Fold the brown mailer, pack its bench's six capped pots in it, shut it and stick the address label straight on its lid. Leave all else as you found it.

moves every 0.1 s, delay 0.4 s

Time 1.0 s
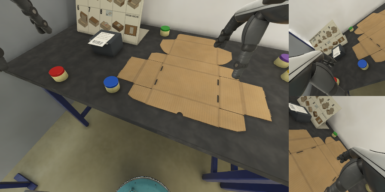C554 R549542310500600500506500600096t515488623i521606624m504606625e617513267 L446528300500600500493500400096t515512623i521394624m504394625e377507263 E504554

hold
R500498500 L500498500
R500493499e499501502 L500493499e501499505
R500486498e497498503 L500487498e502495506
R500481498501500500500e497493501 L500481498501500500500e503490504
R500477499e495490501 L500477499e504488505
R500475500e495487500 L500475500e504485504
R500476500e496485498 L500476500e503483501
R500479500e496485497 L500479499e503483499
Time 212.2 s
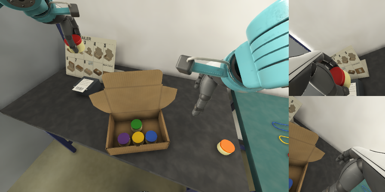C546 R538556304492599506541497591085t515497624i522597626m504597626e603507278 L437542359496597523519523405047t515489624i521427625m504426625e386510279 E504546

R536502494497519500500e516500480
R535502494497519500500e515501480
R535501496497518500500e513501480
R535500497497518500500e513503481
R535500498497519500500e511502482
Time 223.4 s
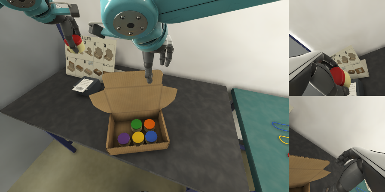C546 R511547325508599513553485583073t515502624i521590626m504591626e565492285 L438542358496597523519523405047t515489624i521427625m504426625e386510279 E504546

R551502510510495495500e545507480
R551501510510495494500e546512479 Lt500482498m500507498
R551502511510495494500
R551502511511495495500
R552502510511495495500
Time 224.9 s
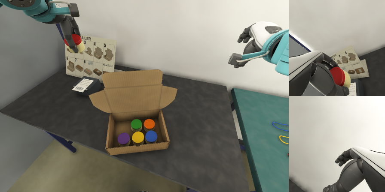C546 R577542341520579558526439575073t515502624i521590626m504591626e624512256 L438542358496597523519523405047t515489624i521427625m503426625e386510279 E504546

L524500477494518502500
L524500477494517502500
L524500477494517501500
R500500500 L524499477494518501500
L524499476494518501500
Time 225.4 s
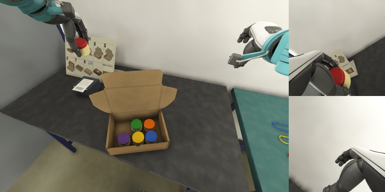C546 R577542341520579558526439575073t515502624i521590626m504591626e624512256 L447542349498599515495515401047t515489624i521427625m503426625e386510278 E504546

L524500476494517502500
L524501477494517502500
L524503477493518501500e509495506
L524510477493517501500
L522520479494516501500
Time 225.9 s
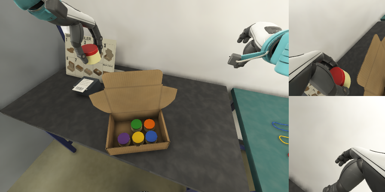C546 R577542341520579558526439575073t515502624i521590626m504591626e624512256 L460542336498600505463504407047t515489624i521427625m503426625e387508279 E504546

L516535486496511501500
L508547493498506501500
L503553497e496519507
L501553499e496519506
L500553500e498520507
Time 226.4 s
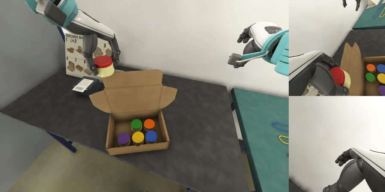C546 R577542341520579558526439575073t515502624i521590626m504591626e623512256 L471545325495600496438494422047t515489624i521427625m503426625e391508283 E504546

L500554500e499522508
L500553500
L500553500
L500553500
L500550500
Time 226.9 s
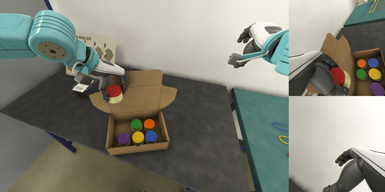C546 R577542341520579558526439575073t515502624i521590626m504591626e623512256 L475574322494600493432491427047t515489624i521427625m503426625e391518287 E504546

L500531500
hold
L500500500
hold
L500503500
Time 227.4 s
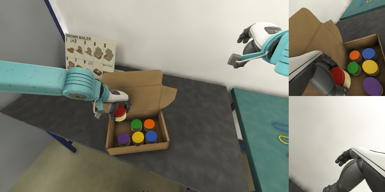C546 R577542341520579558526439575073t515502624i521590626m504591626e623512256 L475603321494600493432491427047t515489624i521427625m503426625e392532292 E504546

L500521500e503509503
L500541500500501500500e505520505
L500549500e506528505
L500547500e506530503
L500537500e505523502
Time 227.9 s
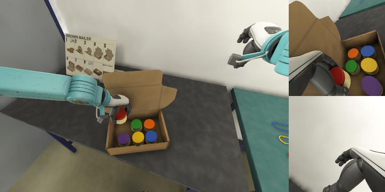C546 R577542341520579558526439575073t515502624i521590626m504591626e623512256 L475605321494600494432491427047t515489624i521427625m503426625e392534292 E504546

L500525499e504515501
L500513499
hold
Lt499483498i500508499
hold
